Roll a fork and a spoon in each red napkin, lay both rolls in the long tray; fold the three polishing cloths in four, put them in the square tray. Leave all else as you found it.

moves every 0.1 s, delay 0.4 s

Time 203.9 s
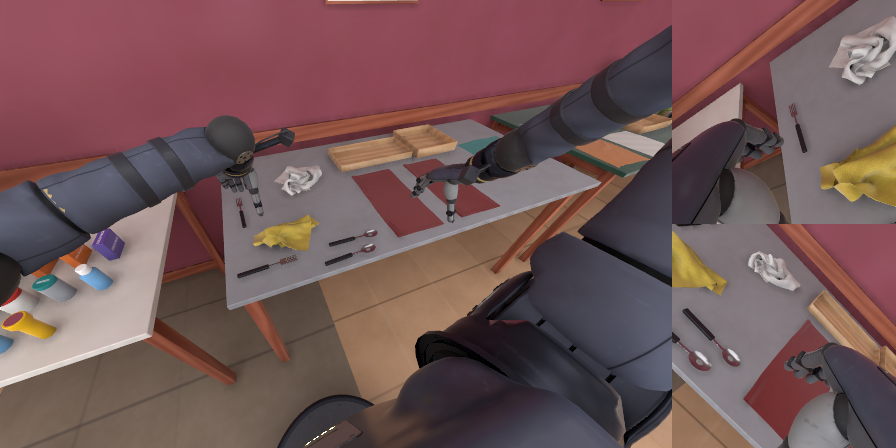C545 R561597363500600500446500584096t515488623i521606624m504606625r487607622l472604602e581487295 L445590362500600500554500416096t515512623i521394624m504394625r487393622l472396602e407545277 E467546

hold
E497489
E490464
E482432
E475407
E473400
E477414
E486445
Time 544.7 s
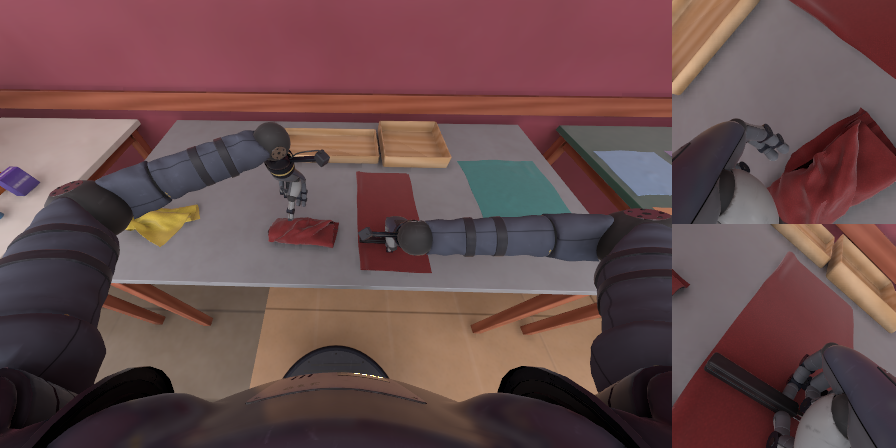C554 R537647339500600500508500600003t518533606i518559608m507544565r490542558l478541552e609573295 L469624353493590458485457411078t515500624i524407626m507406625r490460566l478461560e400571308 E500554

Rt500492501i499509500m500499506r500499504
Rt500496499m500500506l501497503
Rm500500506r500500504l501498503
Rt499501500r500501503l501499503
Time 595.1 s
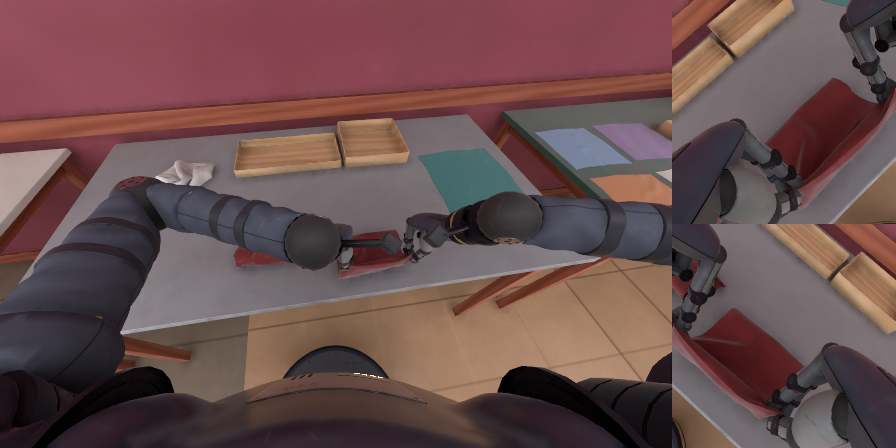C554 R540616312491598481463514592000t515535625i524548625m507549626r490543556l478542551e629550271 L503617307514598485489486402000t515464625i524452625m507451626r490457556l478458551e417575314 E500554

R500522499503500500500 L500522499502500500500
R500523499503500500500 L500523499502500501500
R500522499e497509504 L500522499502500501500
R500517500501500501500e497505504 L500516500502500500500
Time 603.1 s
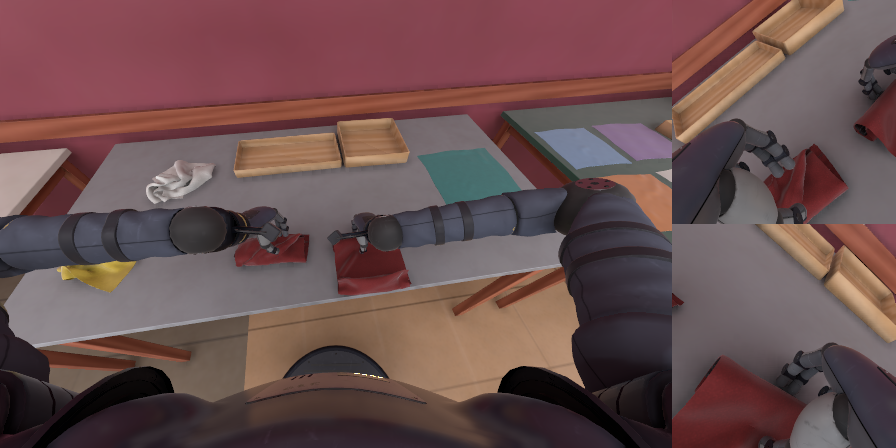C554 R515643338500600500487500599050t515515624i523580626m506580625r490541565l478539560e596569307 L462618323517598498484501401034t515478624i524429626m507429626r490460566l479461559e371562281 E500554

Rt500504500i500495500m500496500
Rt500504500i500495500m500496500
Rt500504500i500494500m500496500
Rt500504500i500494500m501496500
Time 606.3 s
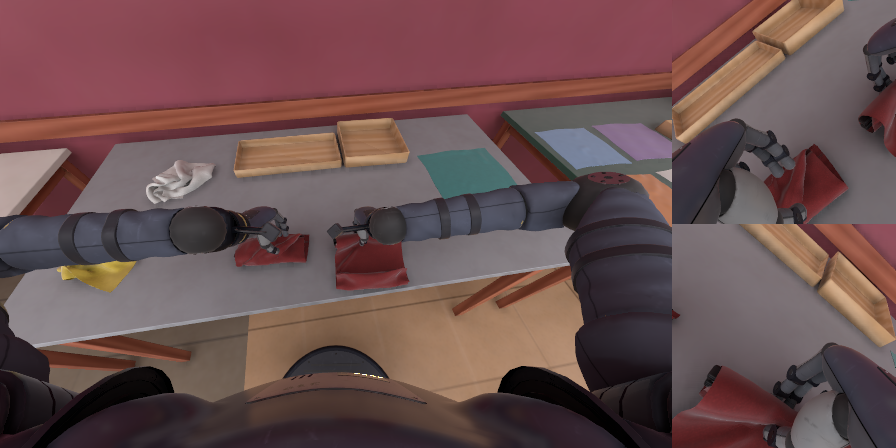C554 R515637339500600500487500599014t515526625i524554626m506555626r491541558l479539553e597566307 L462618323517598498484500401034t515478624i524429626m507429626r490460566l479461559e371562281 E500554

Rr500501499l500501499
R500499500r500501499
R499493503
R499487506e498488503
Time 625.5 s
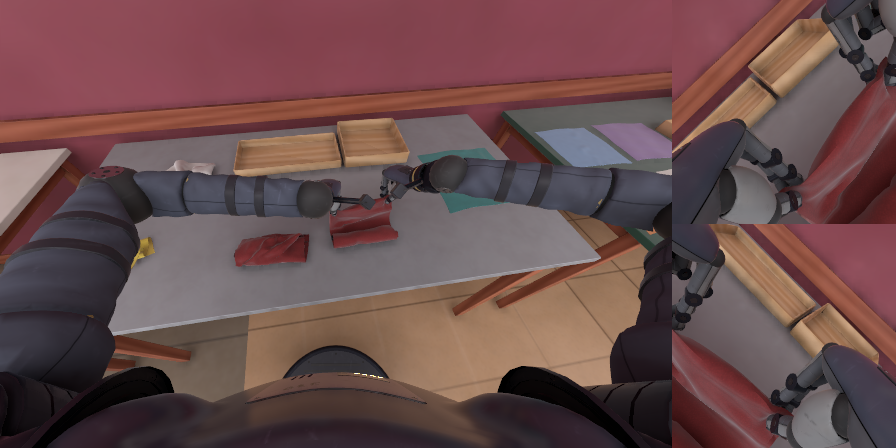C554 R534622361490599510456487589000t515536625i525547625m507549627r490543556l478541551e615556293 L496624353506599513489513402000t515465625i525451625m507450626r490457556l478458551e410568314 E500554

R503501483502501502500 L502500485502500499500
R502503484502501501500 L502503485502501500500
R502505484502501501500 L503505485503500500500
R502506484502501500500 L503505485503500501500e505505501
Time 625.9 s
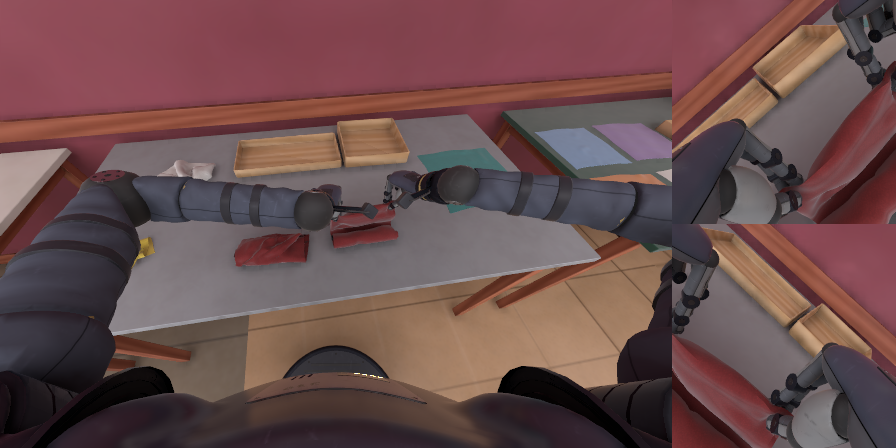C554 R535620354487598512459484590000t515536625i525547625m507549627r490543556l478541551e619557288 L497622346509598516491516402000t515465625i525451625m507450626r490457556l478458551e410570313 E500554

R503506483502500500500 L502505486502501501500e505503501
R503506483502500501500 L502505486502501500500e504505500
R502507484503501501500 L502507487502500500500e505507500
R501509487503500500500 L502509488503500501500
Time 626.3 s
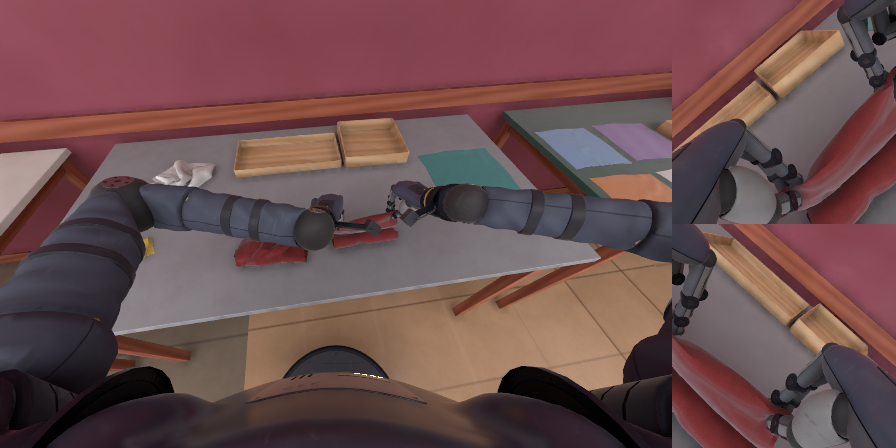C554 R536621347485598516461480590000t515536625i525547625m507549627r490543556l478541551e623559283 L498624340509598520491520403000t515465625i525451625m507450626r490457556l478458551e411573313 E500554

R502513489503500500500 L502510489503500501500
R502515490503500501500 L501512490503500501500
R501515490503500501500 L501513492503500500500
R501515491503500500500 L501513492503501500500
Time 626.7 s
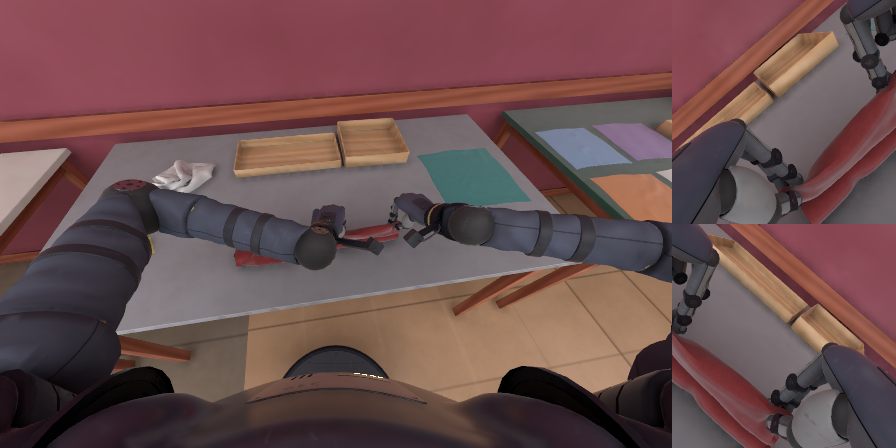C554 R537624340485597520462476589000t515536625i525547625m507549627r490543556l478541551e625562277 L499626334509597523490524403000t515465625i525451625m507450626r490457556l478458551e413575313 E500554

R501516494503500500500 L501514494503500501500
R501517497503500500500 L500514497503500501500
R500515498503500501500 L500513499503500500500
R499510499 L500509499502500500500e503503499
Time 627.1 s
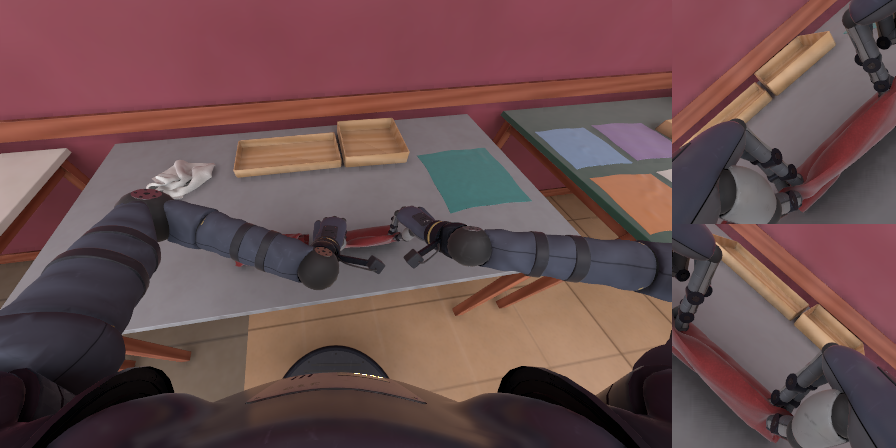C554 R537631335484596524462471588000t515536625i525547625m507549627r490543556l478541551e626567274 L500632330508596528490528405000t515465625i525451625m507450626r490457556l478458551e415579312 E500554

R500506500501500500500 L500505499501500500500
L500502500
hold
hold
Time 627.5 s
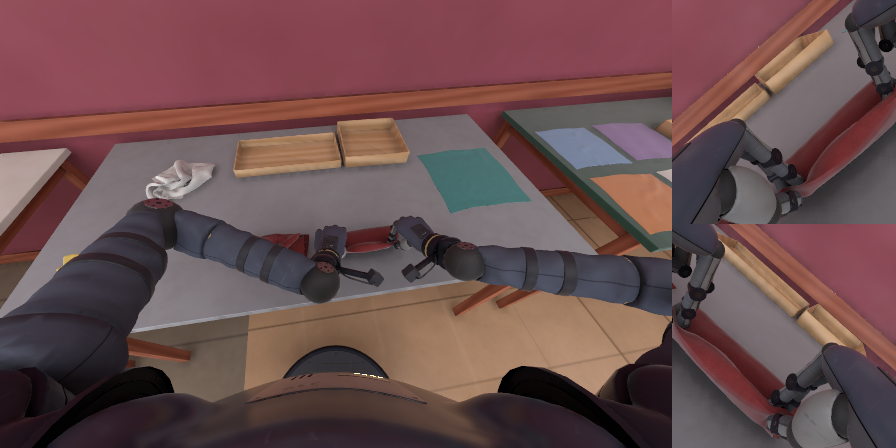C554 R538637334483594528462467587000t515536625i525547625m507549627r490543556l478541551e626571272 L500638329507594532490533406000t515465625i525451625m507450626r490457556l478458551e417584311 E500554

hold
hold
R500501497496500499500t501514495i497495498m498493496 L500500498496500499500t501486496
R500502495492500499500t500509497i499501500m499499498r500499502l500500501 L501501495492500499500t500491497i499501499m499501498r500501502l500501501
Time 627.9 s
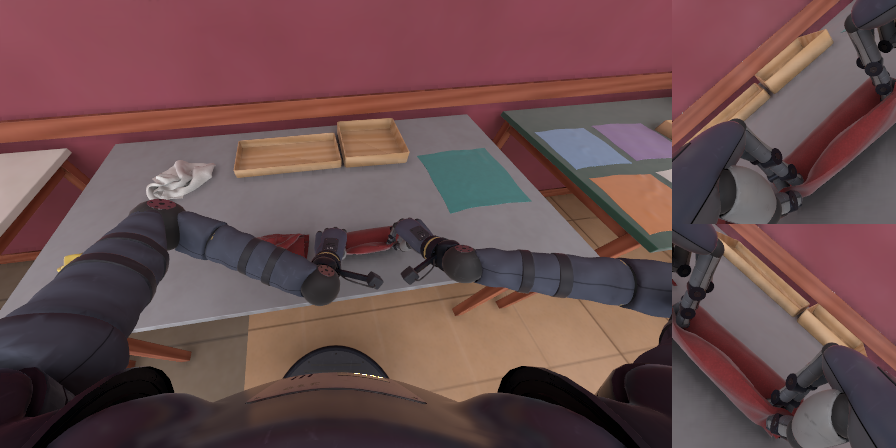C554 R538639334484594529462467586000t515536625i525547625m507549627r490543556l478541551e626573272 L500639329507594533490533406000t515465625i525451625m507450626r490457556l478458551e417584311 E500554

R501503493488500498500t500499499i501512502m500509499r500498506l501498506e499488509 L501503493488500499500t500500498i500489501m499492499r500502506l501501503
R502503491486500498500t500494499i501515500m500516499r501497507l501498505e498486510 L501504491486500498500t500505499i499488500m499486499r500504507l501502507
R501503490487500498500t500492500i500516501m500515500r500499507l500499503 L501503489487500498500t500508500i500485500m499487500r500502507
R501503488489500498500i499513500m500508500l500500502 L501503488489500498500i499492499m500493500
R502502487490500498500i499505499r500500502 L502502487490500498500t500502500i499496500l500500502
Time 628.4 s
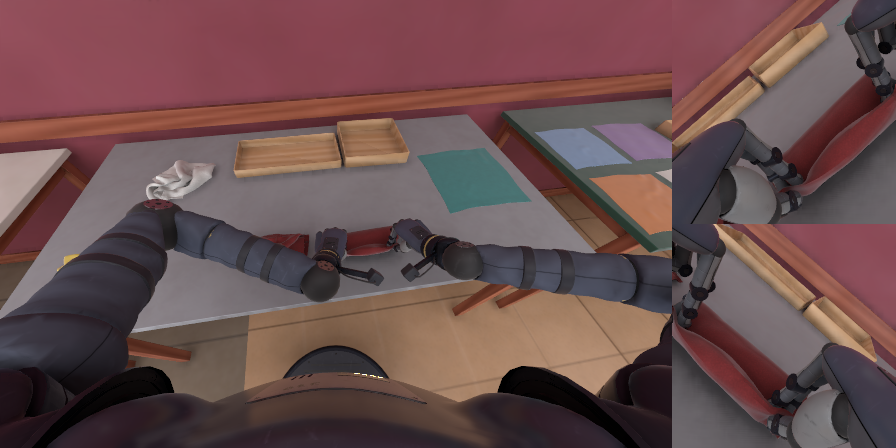C554 R538639333485597521462474589000t515536625i524548625m506550626r490542557l478541552e626571273 L500639327508597525490525404001t515465625i525450625m507448626r490457557l478459551e417584311 E500554

R502501487490500498500r500500501l500500502 L502501487491500498500r500500501l500500502e498498500
R502497489492500499500r500500501 L501496489492500499500
R502492492494500499500l500500501 L501492492494500500500
R501492494496500499500l501500501 L501492494496500500500
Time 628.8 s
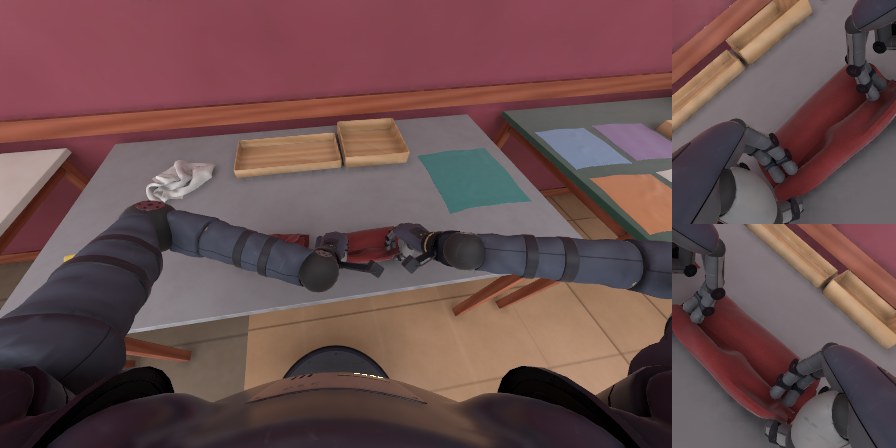C554 R539641327488599503462493592021t515529625i524566627m506565625r490540565l478540557e625567276 L501641322511599506491507401021t515471624i524435625m506435625r490460565l479461558e414584310 E500554

R500494495 L501494496
R500497498499500500500 L500498498499500500500
hold
L500500500
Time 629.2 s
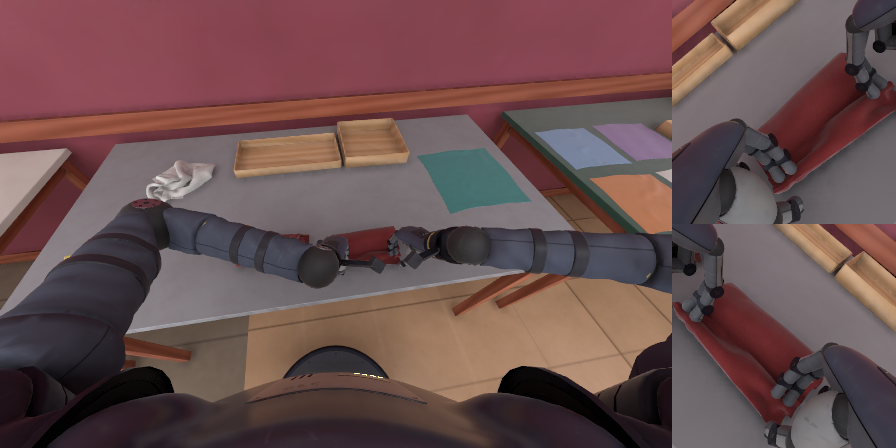C554 R540639322489599492462504592022t515528625i524565625m506565625r490540566l478539559e626563276 L502639317513599495491497400021t515471624i523435625m506435625r490460566l479461560e414583310 E500554

hold
R500499500t500496500i500504500m500504500 L500498500
R499494501t500488500i500513500m500512500 L498492500
R498487502t500480500i500520501m500520500 L495485501
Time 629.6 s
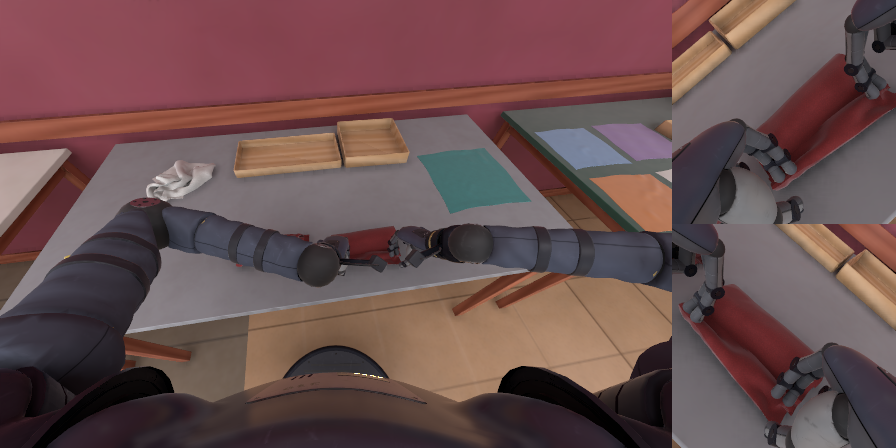C554 R540638321490599490462505592022t515528625i524565625m506565625r490540566l479539559e626562276 L502638316513599494491495401021t515471624i523435625m506435625r490460566l479461560e414583310 E500554

R497481503i500516500m500517500 L491479502
R495478504501501499500i500509500 L486476503501501499500e484483500
R489482508502504498500m500503500 L479481504e476484495
R484487511503506498500t500498500 L473488504501500500500e471485491
R481490514504506497500e482499527 L471490505502500500500e468488487
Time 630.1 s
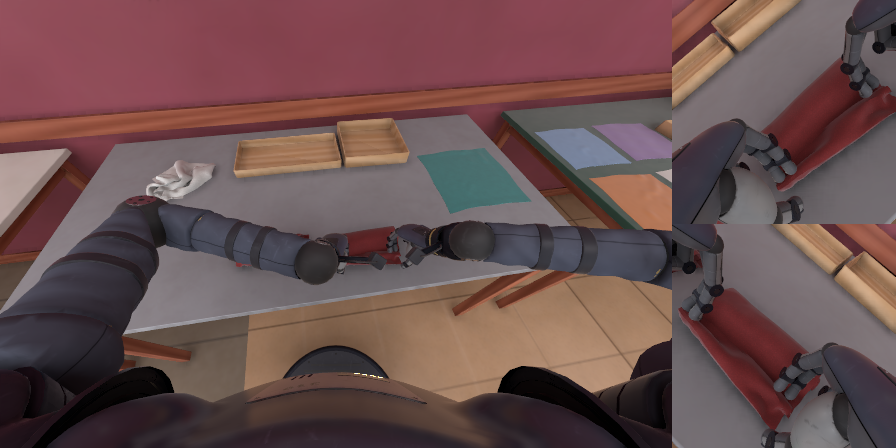C554 R539635322490599490462505592045t515517625i524578626m507577625r490540566l479539559e626561276 L501634316513599494491495401021t515471624i523435625m506435625r490460566l479461560e413581310 E500554

R480493514503507497500 L470491505502501500500e467489483
R480496514503507497500 L470491504502501500500e467488481
R481499514503506497500 L471491504502501499500e467487478
R481502514502505497500 L471492505501502499500
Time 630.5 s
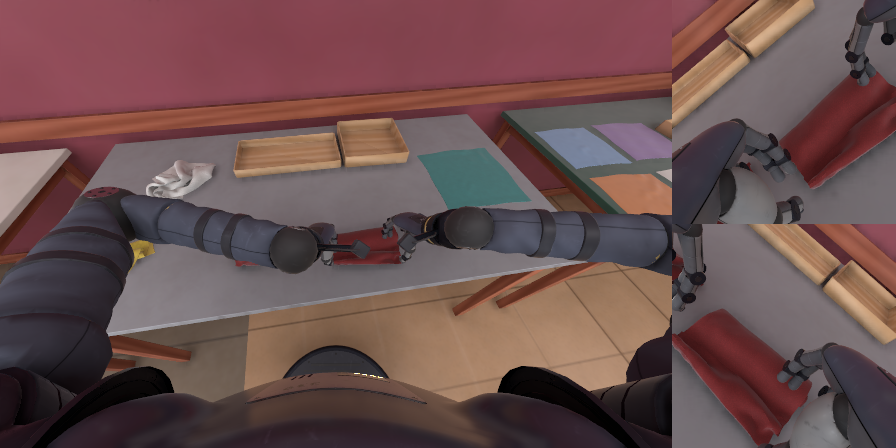C554 R535627325491599494467503594064t515507625i524586626m507587625r490540566l479539559e623560281 L492626318513599495490497401021t515471624i523435625m506435625r490460566l479461560e403574309 E500554

R480505514501505497500 L470493505500502499500
R480507514500504498500 L470492505500502498500
R481506513500504498500 L471493505500503498500
R486504510501503498500 L478495503
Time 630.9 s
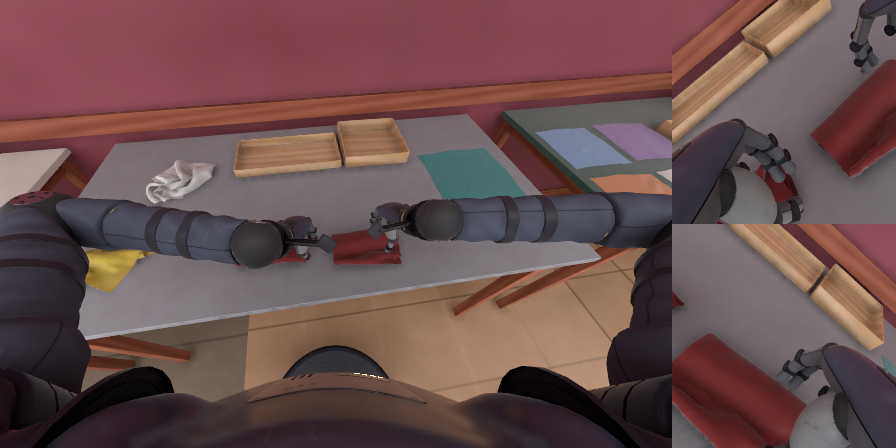C554 R527625332495600499476500597065t515507625i524586626m507587625r490540566l479539559e613561294 L479622320514599499489500401021t515471624i523435625m506435625r490460566l479461560e388569300 E500554

R491502507501502499500 L486496502500501499500
R496501503 L494498501500501499500
hold
hold
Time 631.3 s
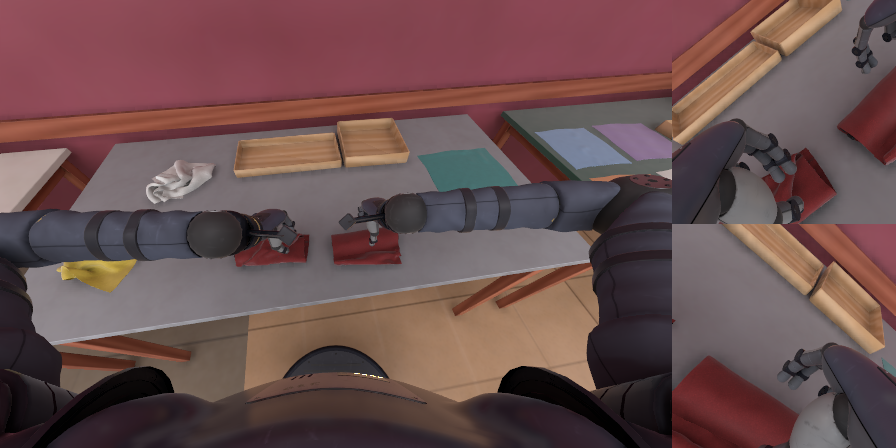C554 R518628338499600500483500599065t515507625i524586626m507587625r490540566l479539559e602564304 L466619322516599498485501401021t515471624i523435625m506435625r490460566l479461560e374563286 E500554

L500500500
R500500500 B500500501
B500500510
B500500527
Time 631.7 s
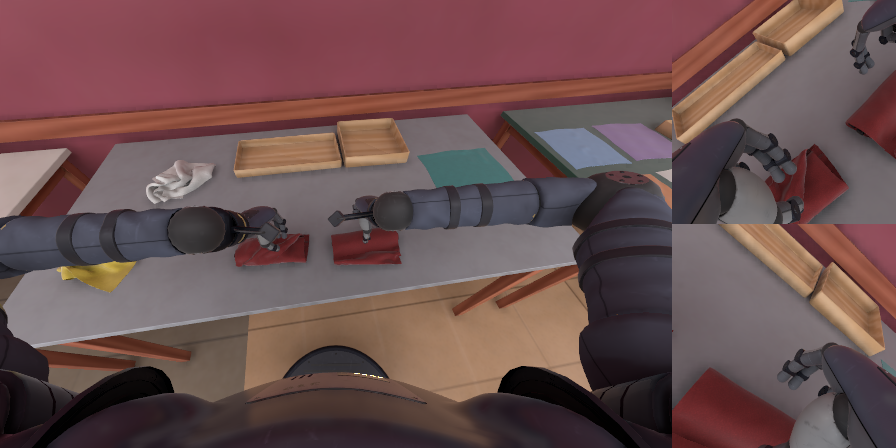C554 R516628340500600500485500599065t515507625i524586626m507587625r490540566l479539559e599565306 L462618323517598498483501401021t515471624i523435625m506435625r490460566l479461560e371562281 E500554

R499500500 B500500545
B500500556
R498500500 L498500499 B500500559
R499500500 B500500555
B500500545
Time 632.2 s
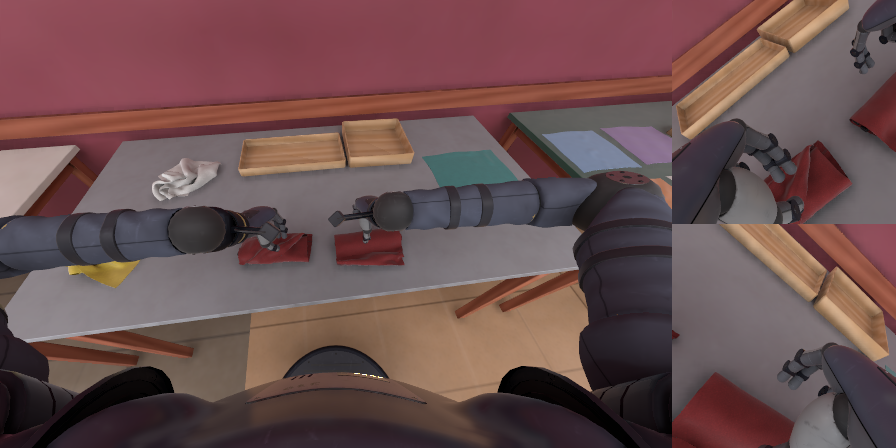C554 R515628340500600500485500599065t515507625i524586626m507587625r490540566l479539559e598565306 L462618323517598498483501401021t515471624i523435625m506435625r490460566l479461560e370562281 E500554

B500500530
hold
R502500500 L502500501
hold
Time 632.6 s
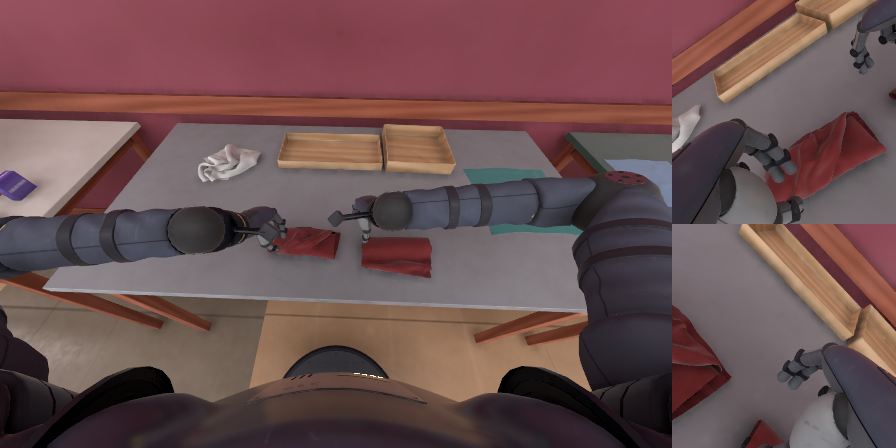C554 R515629340500600500485500599065t515507625i524586626m507587625r490540566l479539559e599565306 L462618323518598498483501401021t515471624i523435625m506435625r490460566l479461560e371562281 E500554

hold
hold
hold
R506497496500500501500t500503500i500496500m500495500 L505502505500500501500t500506500i500495500m500495500
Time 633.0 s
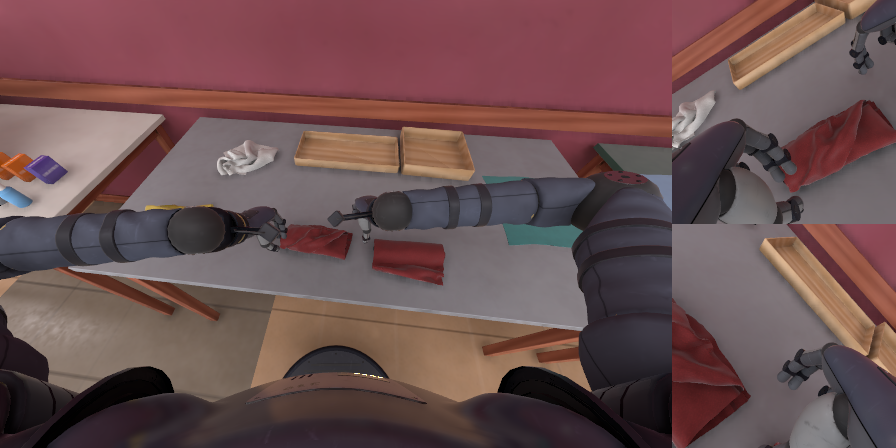C554 R516629340500600500485500599065t515507625i524586626m507587625r490540566l479539559e599565306 L462618323518598498483501401021t515471624i523435625m506435625r490460566l479461560e371562281 E500554

R513493492499500503500t500510500i500489500m500489500 L512505511500501503500t500514500i500487500m500486500
R519491489499500504500t500511500 L518508516501501505500t500521500i500479500m500479500
R522489487499500505500i500495500m500495500 L520509518501501506500t500525500i500475500m500475500
R522488486499500505500t500503500i500498500m500498500 L521510519501502506500t500521500i500480500m500480500
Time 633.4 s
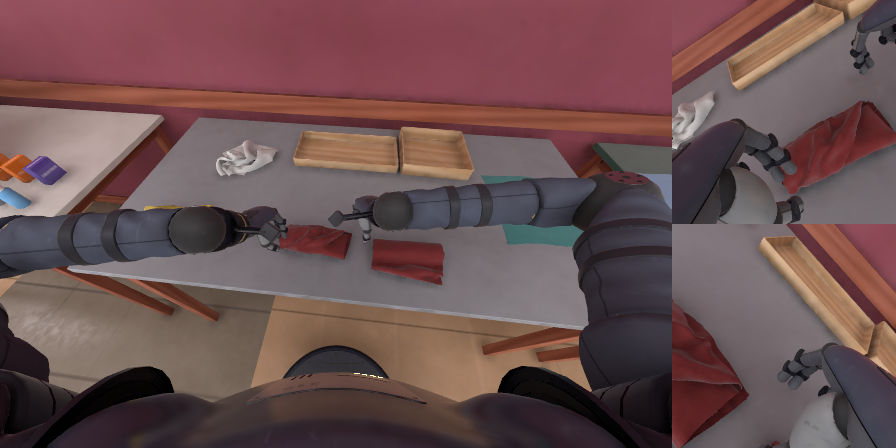C554 R516629340500600500485500599065t515507625i524586626m507587625r490540566l479539559e599565306 L462618323517598498484501401021t515471624i523435625m506435625r490460566l479461560e371562281 E500554

R521488485499500505500i500498500m500498500 L520511519501502506500
R519488482499498506500t501505499i500495499m500496499r500500498l500500499 L518517516501501505500
R517488480499496506500t500501500i500499500m500499500r500500499l500500501 L515521512501500505500e523508518
R512490484499497505500i500501500m500501500r500500501 L510518507501500504500
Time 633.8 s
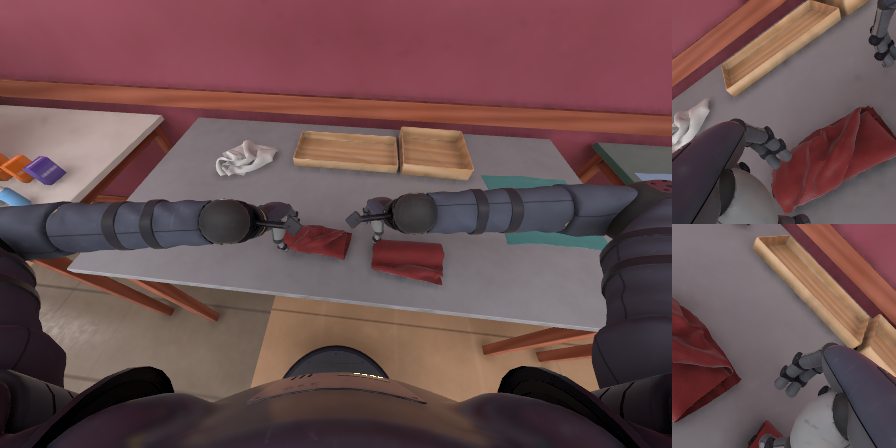C554 R523625335494600499485500599044t515517625i524576626m507576625r490540566l479539559e609563298 L469621329511599498482500402064t515492625i523413626m506413625r490460566l479461560e379565292 E500554

R507494490499498503500r500500501 L506511505501500502500
R502497495 L502506502501500501500
hold
hold
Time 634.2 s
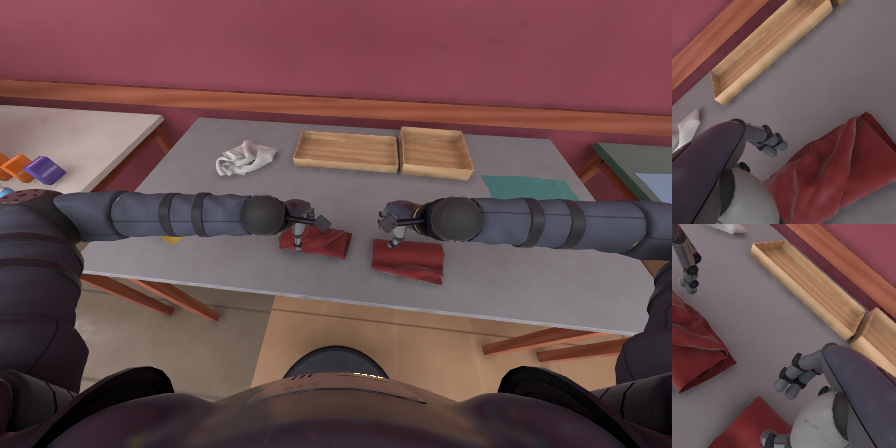C554 R531619328486599498482500598038t515520624i524573625m507573625r490540565l479539559e621560285 L477628336502600499480499402088t515505624i523402626m507402625r490460566l479461560e390568302 E500554

hold
L500504500
L500509501
L500513501
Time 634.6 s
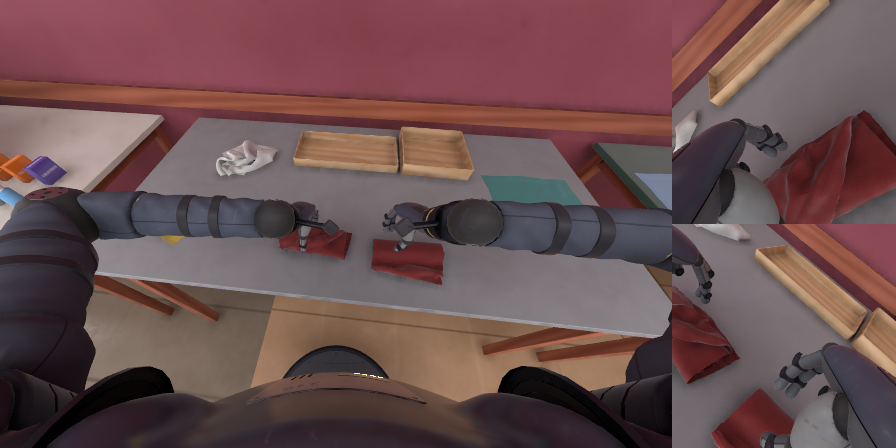C554 R533618325483599497480500598041t515519625i524575625m507575625r490540566l479539560e624559281 L478632338500600500480500402088t515505624i523402626m507402625r490460566l479461560e393570304 E500554

L500515502
L500516501
L500516500
L500512500
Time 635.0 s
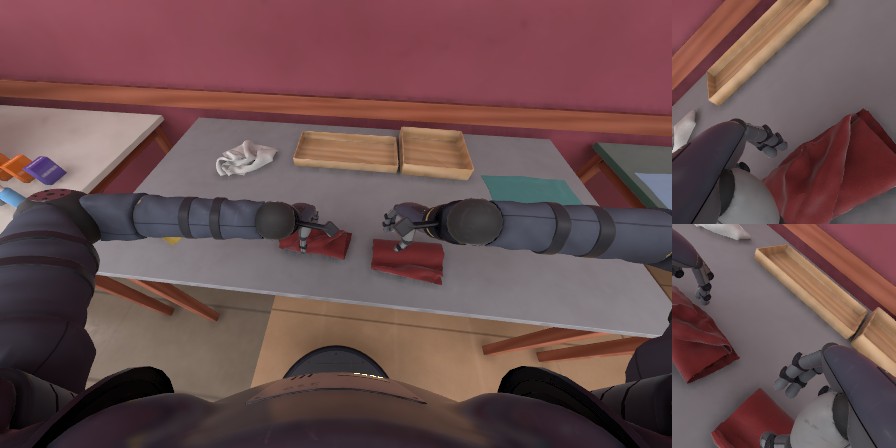C554 R533618325483599497480500598041t515519625i524575625m507575625r490540566l479539560e624559281 L478633338500600500480500402088t515505624i523402626m507402625r490460566l479461560e393571304 E500554

L500507500
L500503500
hold
L500500500
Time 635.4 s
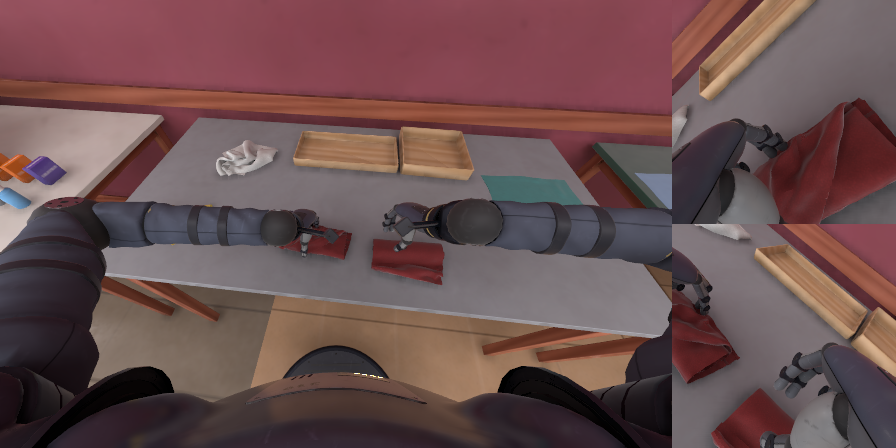C554 R533618325483599497480500598041t515519625i524575625m507575625r490540566l479539560e624559281 L478640339500600500480500402088t515505624i523402626m507402625r490460566l479461560e394575303 E500554

hold
Lt500499500m500501500
Lt500495500i500504500m500505500
hold
Lt500495500i500503500m500505500
Lt500495500i500503500m500505500
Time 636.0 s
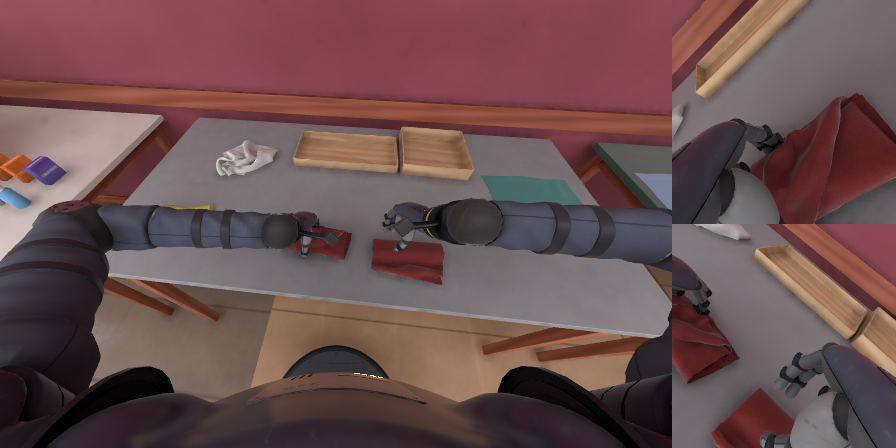C554 R533618325483599497480500598041t515519625i524575625m507575625r490540566l479539560e624559281 L478643339500600500480500402088t515505624i523402626m507402625r490460566l479461560e394576302 E500554

Lt500495500i500503500m500505500
Lt500496500i500503500m500505500
Lt500496500i500503500m500505500
Lt500496500i500503500m500505500
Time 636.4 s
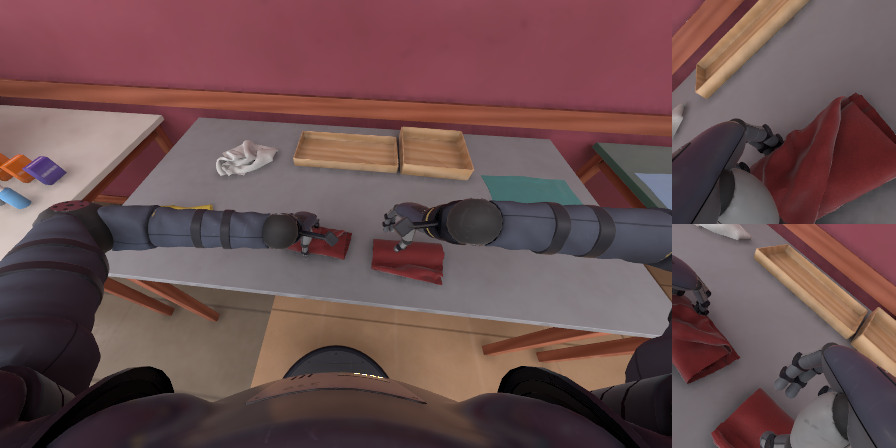C554 R533618325483599497480500598041t515519625i524575625m507575625r490540566l479539560e624559281 L478642339500600500480500402077t515499624i523406626m506407625r490460566l479461560e394576302 E500554

L500500499t500496500i500503500m500505500
Lt500496500i500503500m500505500
Lt500496500i500504500m500505500
L500500499t500496500m500505500
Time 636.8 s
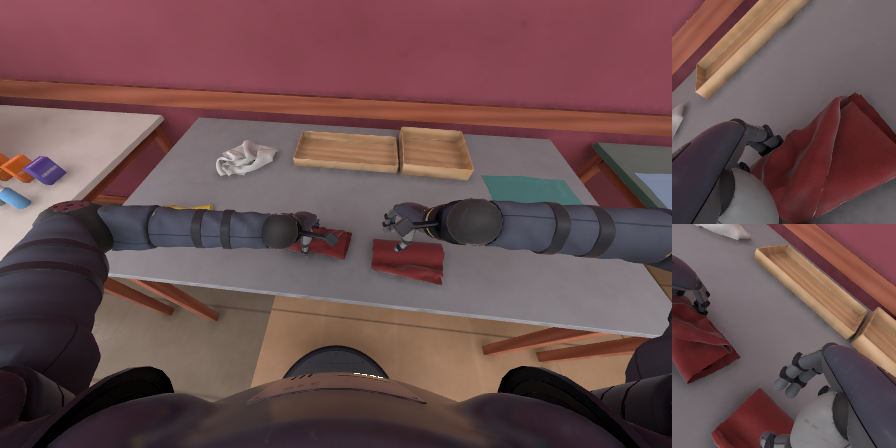C554 R533618325483599497480500598041t515519625i524575625m507575625r490540566l479539560e624559281 L478642339500600500480500402067t515494624i523410626m506414625r490460566l479461560e394576302 E500554

Lt500496500i501504500m500505500
Lt500496500i501504500m500505500
Lt500496500i500504500m500505500
Lt500496500i500505500m500505500
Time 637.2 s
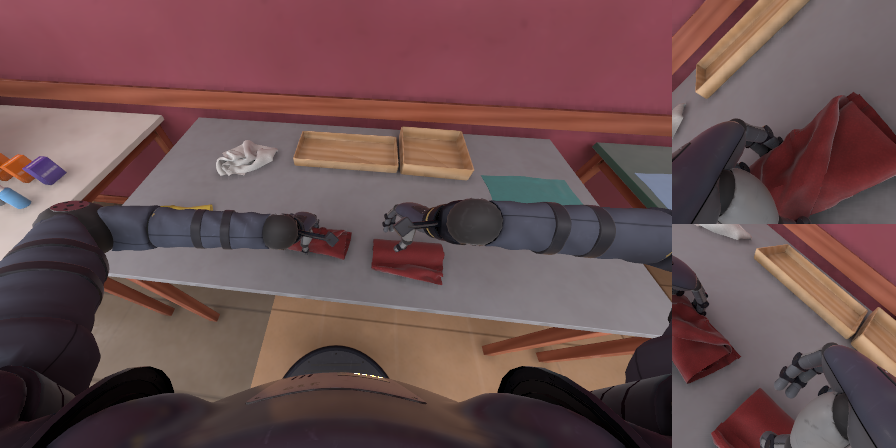C554 R533618325483599497480500598041t515519625i524575625m507575625r490540566l479539560e624559281 L478643338500600500480500402057t515489624i523414626m506420625r490460566l479461560e394576302 E500554

Lt500496500i500505500m500505500
Lt500496500i500505500m500505500
Lt500496500i500506500m500505500
Lt500496500i500506500m500505500
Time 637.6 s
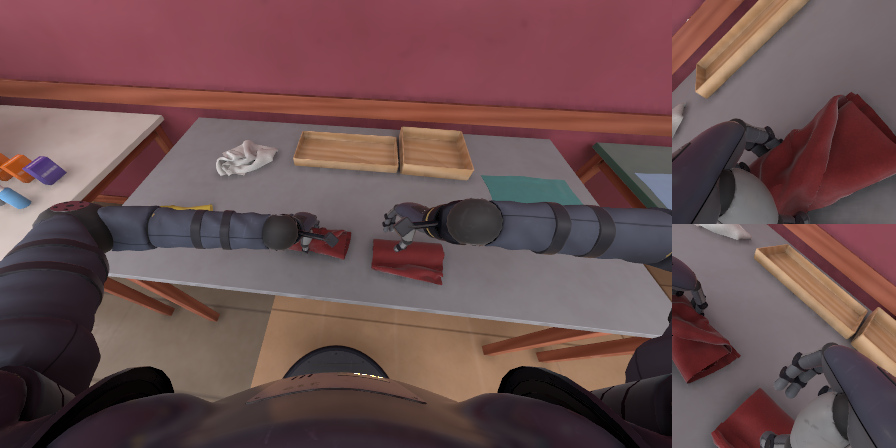C554 R533618325483599497480500598041t515519625i524575625m507575625r490540566l479539560e624559281 L478643338500600500480500402047t515485624i524419626m506426625r490460566l479461560e394576302 E500554

Lt500495500i500506500m500505500
Lt500495500i500506500m500505500
Lt500495500i500506500m500505500
Lt500494500i500506500m500506500
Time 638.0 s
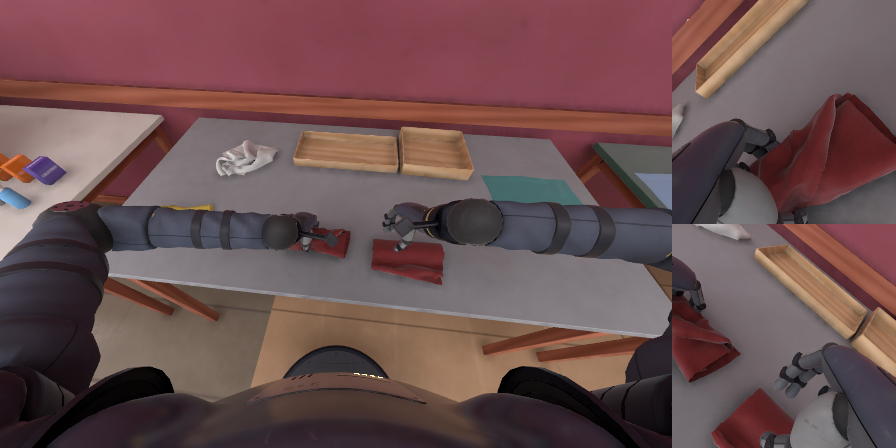C554 R533618325483599497480500598041t515519625i524575625m507575625r490540566l479539560e624559281 L478643338500600500480500402036t515481625i524426626m506433625r490460566l479461560e394576302 E500554

Lt500494500i500507500m500506500
Lt500493499i500507499m500506499
Lt500492499i500507499m500507499
L500499499t500496499i500507499m500503498
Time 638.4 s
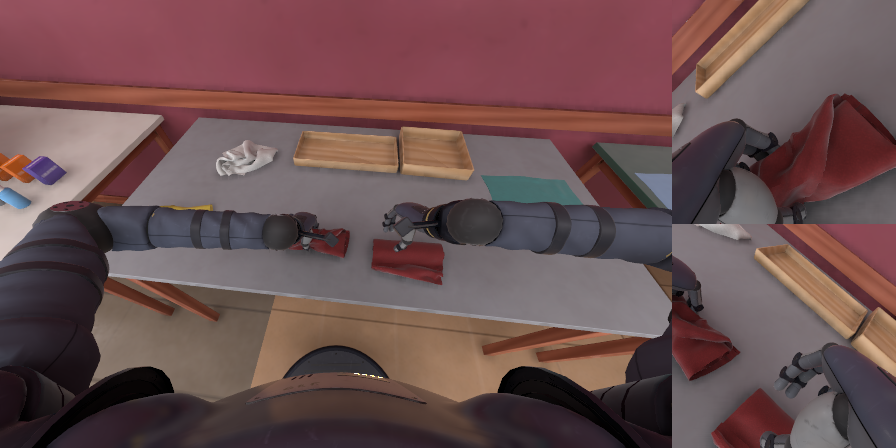C554 R533618325483599497480500598041t515519625i524575625m507575625r490540566l479539560e624559281 L478642338500600500480500402026t515477625i524434626m506438626r490460566l479461560e394576302 E500554

L500495499m500503498
L500491500t500496499i499507499e499493502
L500489500m499502499e499490503
L500488500i499507499e499492502
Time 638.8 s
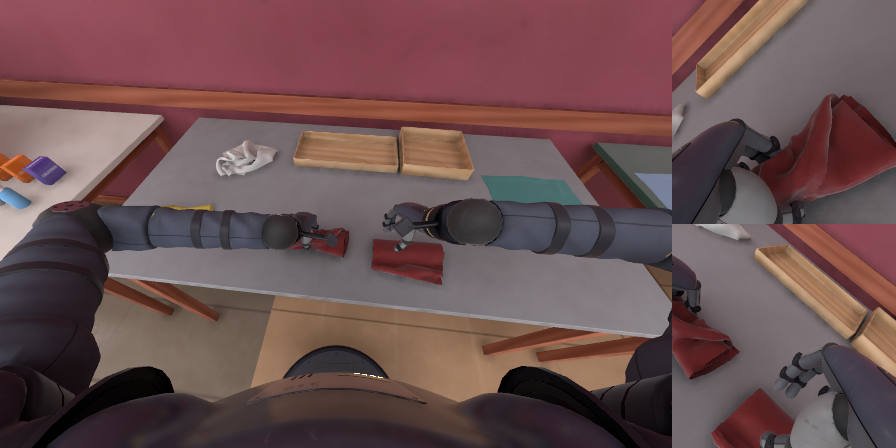C554 R533618325483599497480500598041t515519625i524575625m507575625r490540566l479539560e624559281 L478642338500600500480500402020t515475625i524440626m507441627r490460566l479461560e394576302 E500554

L500488500i499507499
L500490500t501493499i499504499
Lt502488498i498504498m500504498l500500499
L500498500t502483496i498506497m500506497r500500497l500500497
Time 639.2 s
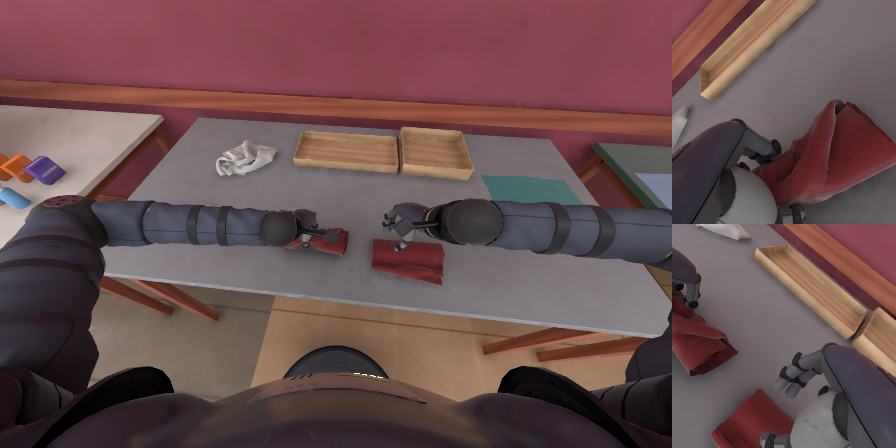C554 R533618325483599497480500598041t515519625i524575625m507575625r490540566l479539560e624559281 L478639338500600500480500402020t514477625i525444626m506441626r490460566l479461560e394574303 E500554

Li498507497m500507497l501500497
Lr500500497
Lt502484497r500500497l501499498
L500496498l501499498
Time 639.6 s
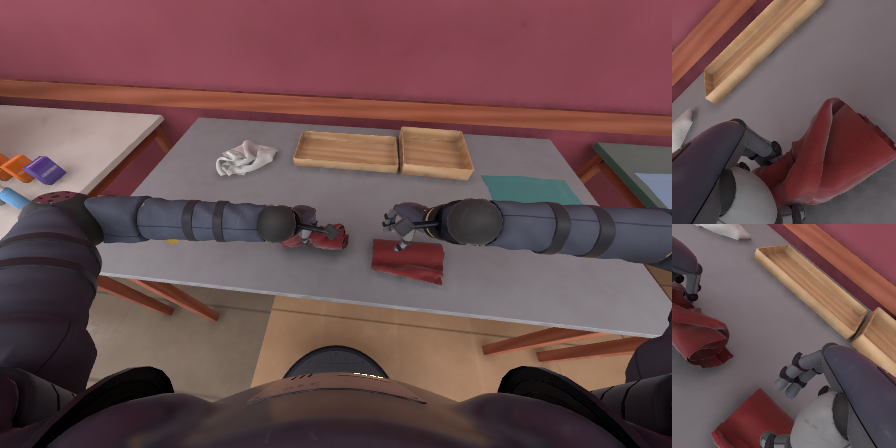C554 R533618325483599497480500598041t515519625i524575625m507575625r490540566l479539560e624559281 L478635338500600500480500402019t514477625i524444626m506441626r490460566l478461559e394572303 E500554

L500490497r500500497l500500498
L499485496r500500497l500500498
L499481495l500500498
L499480494499500500500r500499498l500499498
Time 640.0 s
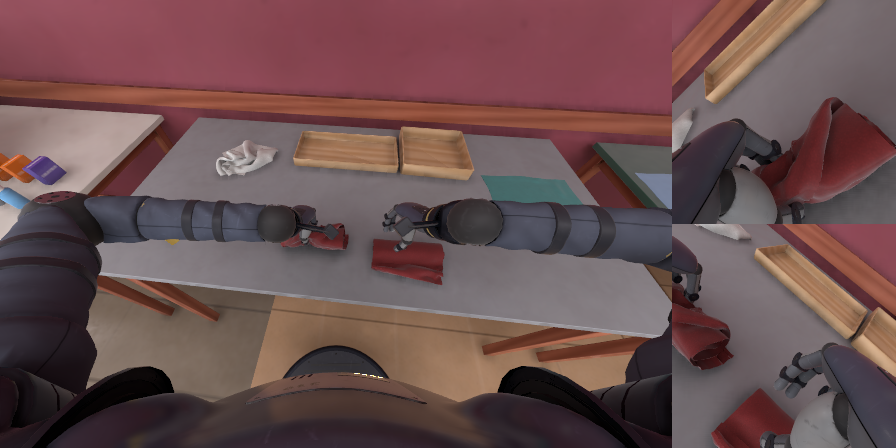C554 R533618325483599497480500598041t515519625i524575625m507575625r490540566l479539560e624559281 L478635338500600500480500402018t514476625i524443626m507441626r490460561l479460556e394572303 E500554

L500480493498500500500l500499498
L499481492496500501500r500499499
L499481491493500502500r500499499l500499499e501485504
L499481491492500502500e501484504
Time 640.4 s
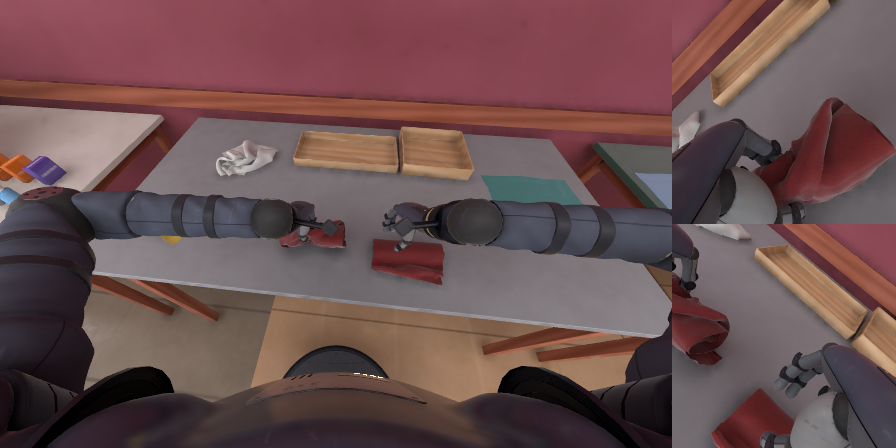C554 R533618325483599497480500598041t515519625i524575625m507575625r490540566l479539560e624559281 L478628336500600500480500402018t514476625i524443626m507441626r490460558l479460553e393569303 E500554

L499482491492500502500r499499499e500486503
L499486492493500502500r499499499e501488503
L500490495495500501500i498509497r500498499
L500495498497500500500
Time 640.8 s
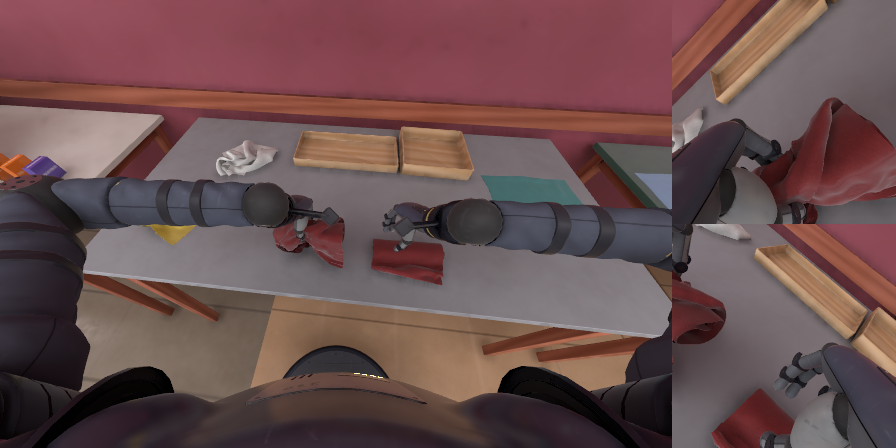C554 R533618325483599497480500598041t515519625i524575625m507575625r490540566l479539560e624559281 L477620332499600493480492402018t514476625i524443626m507441626r490459557l478459551e392564304 E500554

L500498499
hold
hold
hold
